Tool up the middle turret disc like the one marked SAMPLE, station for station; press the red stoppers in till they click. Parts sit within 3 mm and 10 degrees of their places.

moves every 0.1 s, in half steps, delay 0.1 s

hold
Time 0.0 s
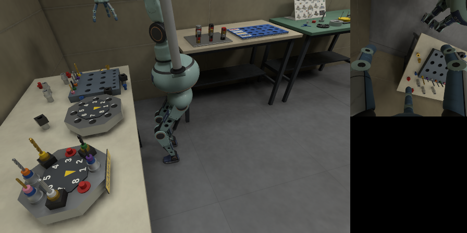C539 R381564599500600500507500400142t500418647i571541647m429541647e454484554

B505501500
B514502500
B522504500
B520503500
hold
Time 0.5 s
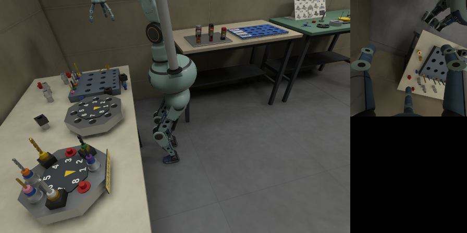C539 R374564598500600500507500400142t500418647i571541647m429541647e449485553

hold
hold
hold
hold
hold
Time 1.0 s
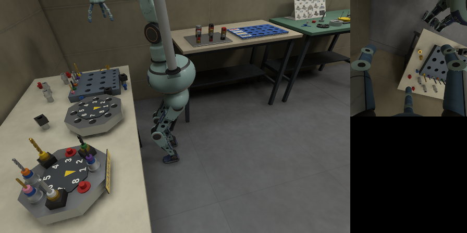C539 R374564598500600500507500400142t500418647i571541647m429541647e446485552

hold
hold
hold
hold
R486500483t500509500i492495500m508495500
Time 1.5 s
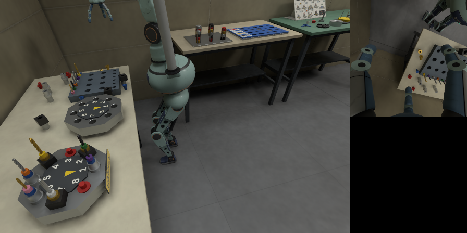C539 R373564598500600500507500400142t500418647i571541647m429541647e446485552

R470504464t500512500i490494500m510494500
R455518446t500511500i490495500m510495500
R444532434t500508499i491495499m509495499
R442542429t500506500i491495500m509495500
R442546429t500505500i491494500m509494500
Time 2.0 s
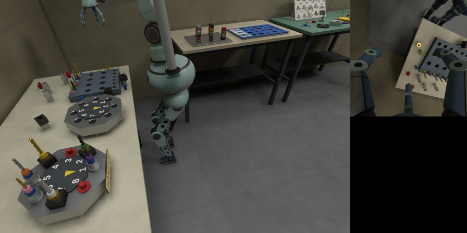C539 R363569585501600501507501400118t500432647i557533647m443533647e442486552

R444548430t500506500i490494500m510494500
R443548432t500507500i490494500m510494500
R443550432t500508500i490495500m510495500
R443550432t500508500i490494500m510494500
R443550432t500508500i490494500m510494500
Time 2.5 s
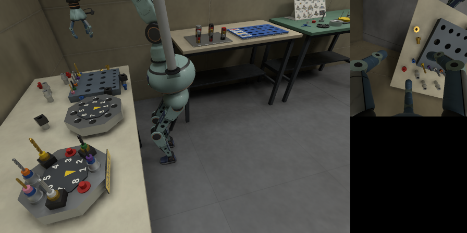C539 R347582566501600501507501400089t500442647i544525647m456525647e430490551

R443548432t500508500i490494500m510494500
R445548433t500509500i489494500m511494500
R443550432t500511500i489494500m511494500
R444550434t500512500i495497500m505497500
R445552433t500512500i495497500m505497500
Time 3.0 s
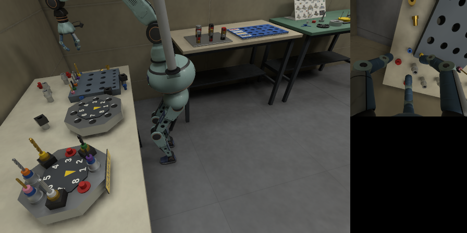C539 R332595548501600501507501400057t500456647i529517647m471516647e414499547

R445552433t500512500
R445554433t500503499i493496498m507496498
R446556435t500512496i482490493m518490493
R452556442499498502500t500504499i496498499m504498499
R463552456t500511497i491495496m509495496
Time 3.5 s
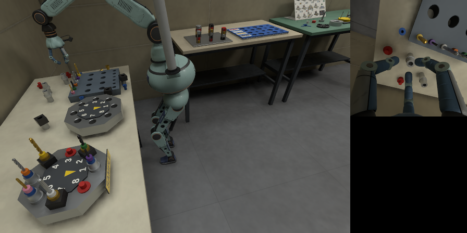C539 R317610530501600501507501400029t500471645i517510644m483510644e399513539

R477542474t500498502i510506503m490506503
R489528486
R497516497
hold
hold
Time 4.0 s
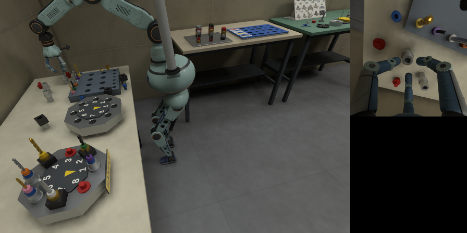C539 R313618524500600500508500400040t500472646i524514646m476514646e392522536

hold
R497512503
R496524505
R497532503
R500532500
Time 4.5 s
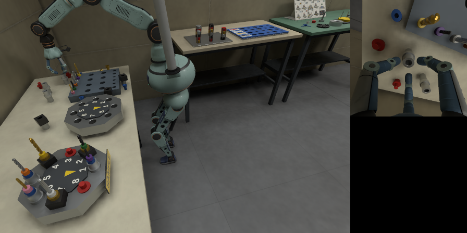C539 R312622525500600500508500400042t500471646i525515646m475515646e391523536

R500530500
R500524500
R500512500
hold
hold
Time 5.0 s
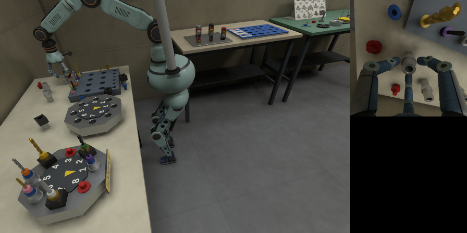C539 R312628525500600500508500400042t500471646i525515646m475515646e389526536

hold
Rt500505500i497498500m503498500
hold
hold
Rt500505500i497498500m503498500
Rt500504500i497498500m503498500
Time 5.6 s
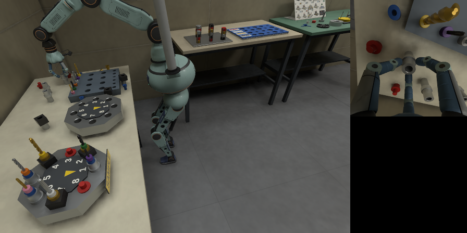C539 R312628525500600500508500400034t500476646i522513646m478513646e390526536

Rt500504500
Rt500505500i497498500m503498500
Rt500499500i497498501m503498501
Rt500499500i497498501m503498501
Rt500506498i495497498m505497498
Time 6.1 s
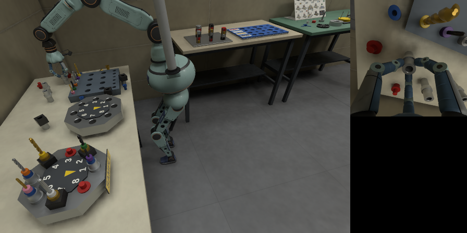C539 R312627525500600500508500400027t500479647i519511647m481511647e390526536

Rt500518492i482490489m518490489
Rt500527485i470484478m530484478
Rt500528483i468482475m532482475
Rt500527484
hold
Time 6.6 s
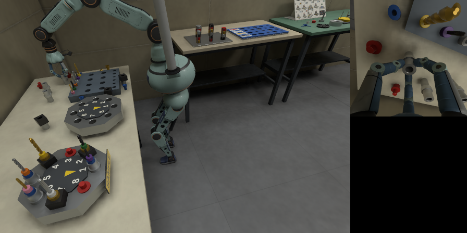C539 R312628525500600500508500400022t500483645i517510646m483510646e390526536

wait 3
R500494500
R501472498
R505444494
R515424476
R527416457
R537424440
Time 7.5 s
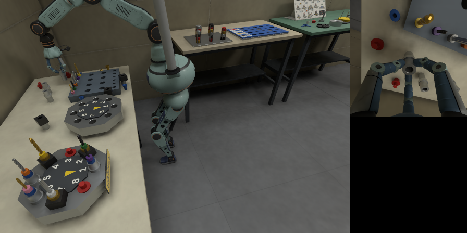C539 R314618523500600500508500400022t500483646i517510646m483510646e393521535

R545438426
R550454417i468483476m532483476
R551466414
R555474411
R555480411
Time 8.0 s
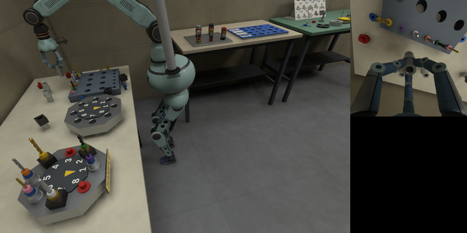C539 R325603503499600501508501400022t500483645i517510646m483510646e404510528

R553484410
R555488411
R556486409
R556486409
R556488409
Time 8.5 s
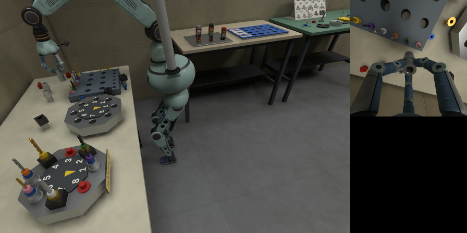C539 R340599478499600501508501400022t500483645i517510646m483510646e412506519

R555488411
R555488411
R553488410
R554490408i467484476m533484476
R556494409
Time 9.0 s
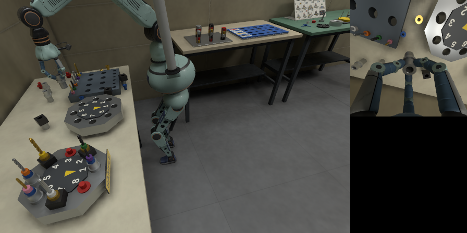C539 R355596453499600501508501400022t500483645i517510646m483510646e417507508

R556500409
R554508413
R550524415
R544538424
R531546448
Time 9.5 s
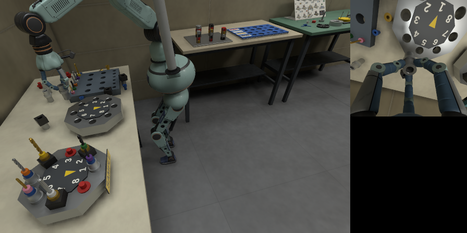C539 R370598429500600501508501400021t500484645i517510646m483511646e421513495

R516544474
R506532492
R500516500
R499504502
hold
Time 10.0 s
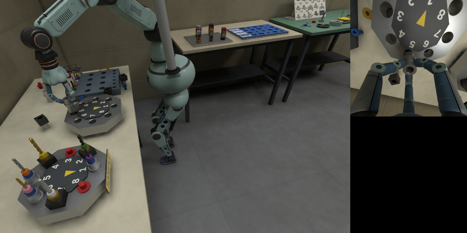C539 R374608421500600501508501400021t500484645i517510646m483511646e421518489

hold
R497506503499500502500
R495514506t500525485i467485477m533484477
R496518505
R499518502
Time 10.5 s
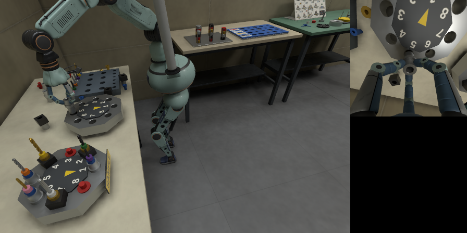C539 R373610422499600500508500400022t500484645i517511646m483511646e421518490

R500524500
R500532500i467484476m534484475
R500534500
R500532500
R502518501
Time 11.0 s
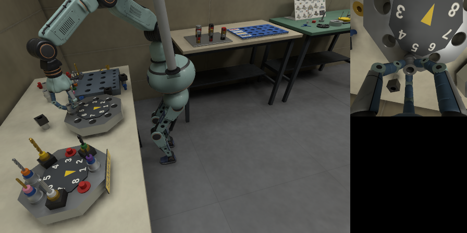C539 R373618422499600500508500400022t500484645i517511646m483511646e419521488

R500504500
R500500500i467485477m533484476
hold
R500502500t500518490i474488484m527488484
Rt500506497i490496496m510495496
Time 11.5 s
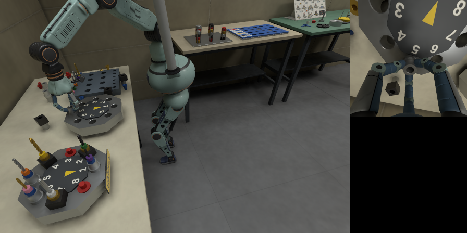C539 R373621422499600500508500400022t500484645i517511646m483511646e419522488

R500500500t500499500i501500500m499500500
Rt500497500i502501500m498501500
Rt500495500i504502500m496502500
Rt500481500i515508500m485508500
Rt500479501i518510500m482510500
Rt500484501i512506500m488506500
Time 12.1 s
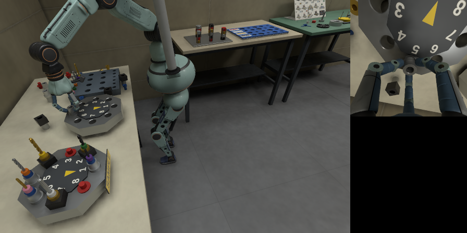C539 R373621422499600500508500400035t500477646i522514646m477514647e419522488

Ri505502500
hold
R500496500
R498478499
R492460498498502499500
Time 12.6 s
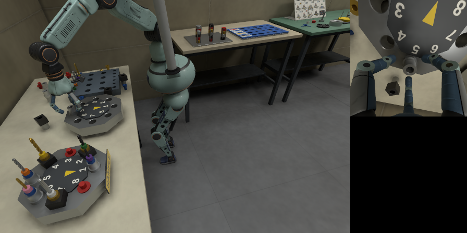C539 R373620422499600500508500400063t500461647i534520646m465520647e419522488

R468454494497514501500
R441458490497530503500
R428478489494544504500
R426496488491552505500
R428508489489556506500
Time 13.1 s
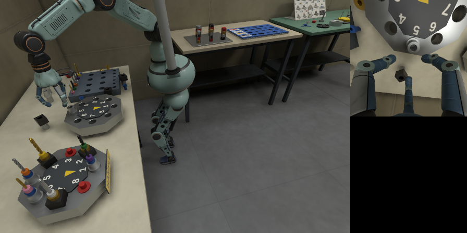C539 R362610420497600497488497401063t500461647i534520646m465520647e416524488

R429514487487556505500
R424520487487552505500
R424526487489548504500
R441532490492532503500
R464534492495514502500
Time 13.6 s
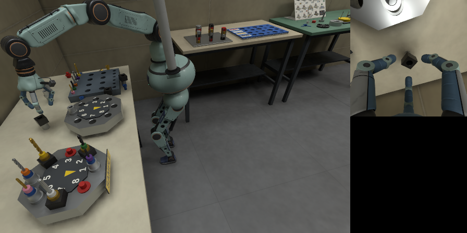C539 R342615417491599490442487420063t500461647i534520646m465520647e407539486

R484524497497506501500
R494516499
hold
hold
hold
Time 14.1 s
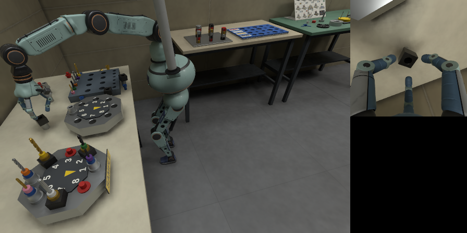C539 R337621416489599489436485425063t500461647i534520646m465520647e404547484

R501512498500496500500
R499524497
R499532497502498501500
R498534499
R500530500
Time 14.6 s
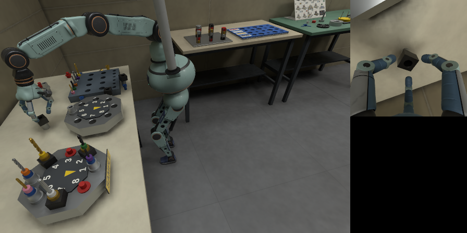C539 R337625415489599489438485423063t500461647i534520646m465520647e404549484

R500522500
R500510500
hold
hold
Rt500506500i495497500m505497500
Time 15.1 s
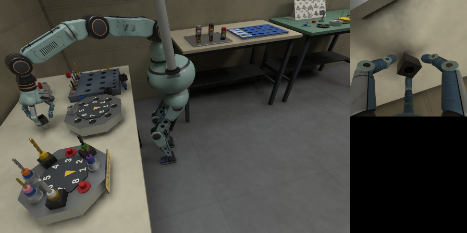C539 R337630415489599489438485423063t500461647i534520646m465520647e403551483

Rt500512500i490494500m510494500
Rt500512500i490494500m510494500
Rt500512500i490494500m510494500
Rt500505500i494497500m500500499
Rt500501500i499500500m502499500
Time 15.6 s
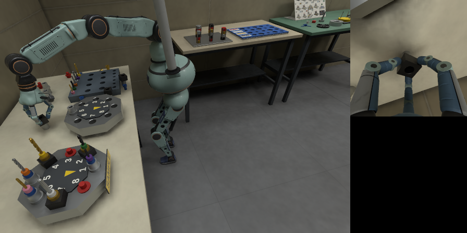C539 R337629415489599489438485423042t500474647i526514647m473515647e403551483

R500502500t500511495i486492493m516491493
Rt500519491i476486487m527485487
Rt500520490i474485485m529484485
Ri474487486m527485486
Ri474487487
Rt500518492m527486487
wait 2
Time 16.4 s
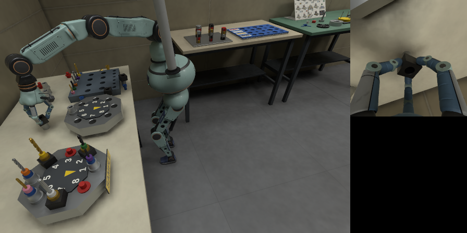C539 R337630415489599489438485423037t500476646i524513646m474514646e403551483

R500494500
R504474502
R513450506t500520491i472487485m529486485
R535434520497498501500t500522489i469485482m532484482
R557430538500494500500t500525487i466483479m535483479
R575436548500492500500t500525486i465482477m536482477
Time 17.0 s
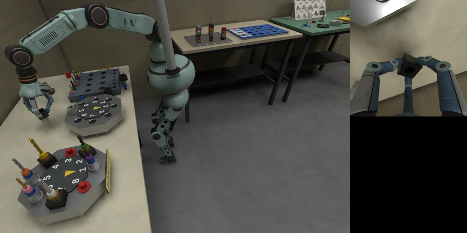C539 R342620418489599488439484423037t500477646i524513646m474514646e406540486

R582450551500492500500
R584462552501490498500i465483478
R586468553501488498500
R584474552503490499500
R582480551503492499500
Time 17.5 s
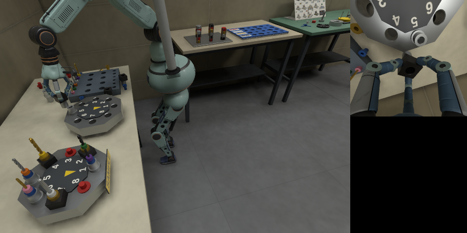C539 R364609432490599487446484417036t500478645i524513646m475514646e419511499

R566496539501494498500
R543510527
R521514512
R505508503
R500504500
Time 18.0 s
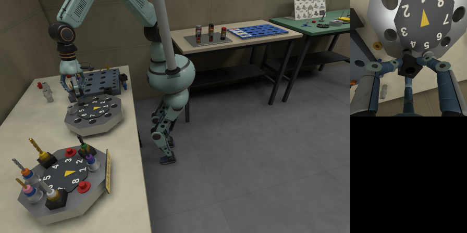C539 R377610439490599487449484415036t500478645i524513646m475514646e427501507

hold
Rt500523488i464483477m537482477
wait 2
R500502500
R501508498
R501514498
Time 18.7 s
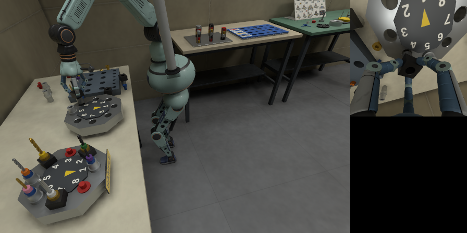C539 R377611439491599488449485415036t500478645i524513646m475514646e427502506

R500518500
R499526502
R500530500i464484477m537483477
R500532500
R502532501
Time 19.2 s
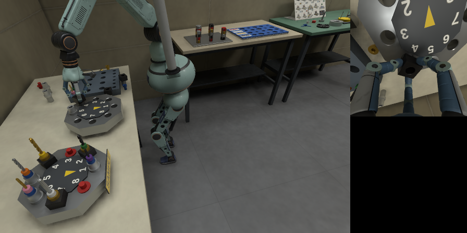C539 R377618439491599488449484415036t500478645i524513646m475514646e425504504

R502518501
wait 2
R500500500t500517492i471487484m530486484
Rt500506498i489495496m511495496
Rt500499500i501500500m499500500
Rt500497500i502502500m497502500
Rt500495500i504502500m496502500
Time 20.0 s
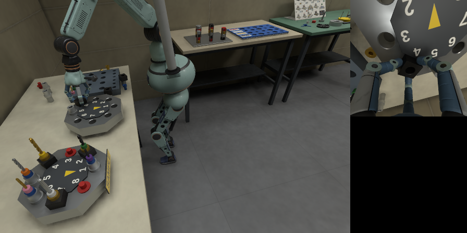C539 R377622439491599487449484415040t500476645i526514646m473515647e423506502

Rt500488501i507505500m493505500
Rt500488501i507505500
Rt500492501i504503500m498502500
hold
hold
R500496500
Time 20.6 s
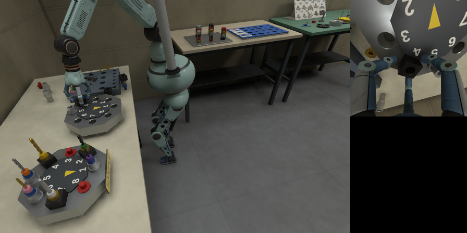C539 R377622439491599487449484415059t500464646i533519646m467519647e423506502

R497474501
R491452505
R465438519503500499500
R437442535503500497500
R416460543503500497500
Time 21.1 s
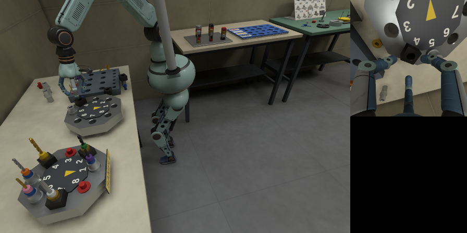C539 R372612442491599488449485415058t500464647i533519646m467519647e424504506

R406478547504502495500
R402494549506502496500
R402504549506502496500
R402508549506502496500
R399512550509502495500
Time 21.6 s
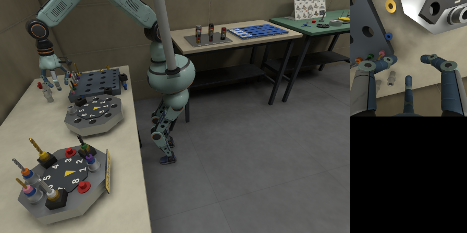C539 R346608455495600493447491415058t500464647i533519646m467519647e414509509

R402514549508502497500
R402518549506502496500
R404520550505502498500
R410526546505502498500
R429528535
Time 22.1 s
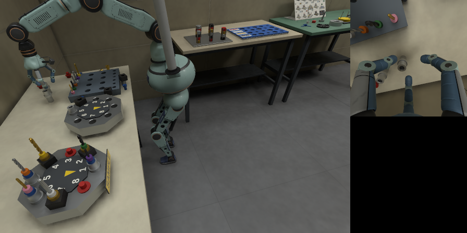C539 R320613469500600499446499416058t500464647i533519646m467519647e397527510

R452530522
R475524511
R492516503
hold
hold
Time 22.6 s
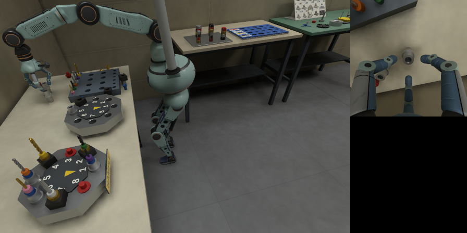C539 R311619473500600500445500416058t500464647i533519646m467519647e389541510

R500500500
hold
R500502500t500505500i496498500m504497500
R502510501
R504522502t500505500i496498500m504497500
R502530501t500504500i496498500m505498500
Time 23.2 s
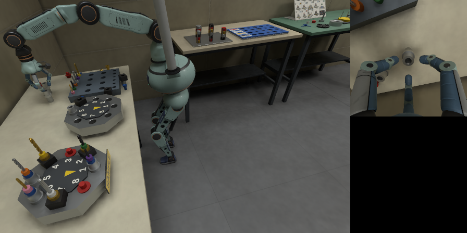C539 R312620474500600500445500416051t500468647i530517646m471517647e389541510

R500534500i496498500m504498500
R500528500i498499499m503499499
R500520500t500508497i490494496m510494496
R500512500t500503499i497498499m503498499
Rt500506498i493495498m508495497
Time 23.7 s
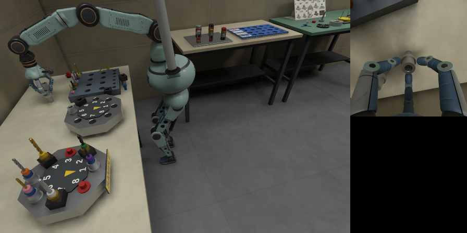C539 R312627474500600500445500416040t500472646i525515645m476514646e388543510

Rt500496502i504502503m496503503
Rm495503502
Rt500501501i500500502m500500502
Ri497498501
Rt500505500i495498500
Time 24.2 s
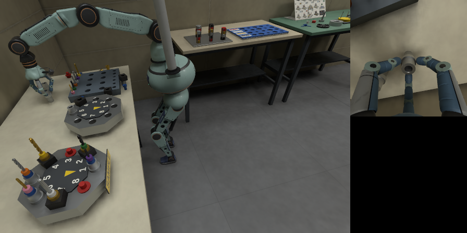C539 R312628474500600500445500416039t500473646i524514647m477514646e388543510

Rt500504500i495498500m504498500
Rt500504501i495497500m504498501
Rt500504500i495497500m504498500
Rt500501500i499499500m501499500
Rt500511495i486492493m513492493
Rt500521489i474485483m526485483
